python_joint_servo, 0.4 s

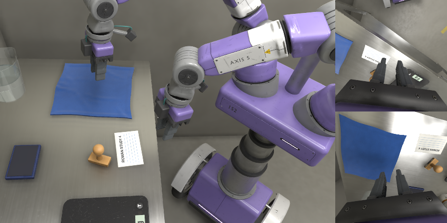R joints 26 21 -6 91 -19 53 0, 423 -467 171, 8 -6 -100, 38 92 -3, 28. L joints -44 56 0 80 -20 52 35, 432 -196 138, 11 -8 -99, 37 93 -4, 28. Torso joints 272. Camera 843 63 762, -56 -35 -75, -63 77 11
right.servo_j([0.453, 0.363, -0.104, 1.592, -0.336, 0.931, 0.002])
right.gripper.move(0.028)
left.servo_j([-0.762, 0.977, 0.002, 1.392, -0.350, 0.905, 0.603])
left.gripper.move(0.028)
torso.move(0.272)

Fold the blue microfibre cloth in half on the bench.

right.servo_j([0.488, 0.595, -0.152, 1.354, -0.287, 0.863, 0.146])
left.servo_j([-0.855, 1.157, 0.041, 1.239, -0.401, 0.840, 0.547])
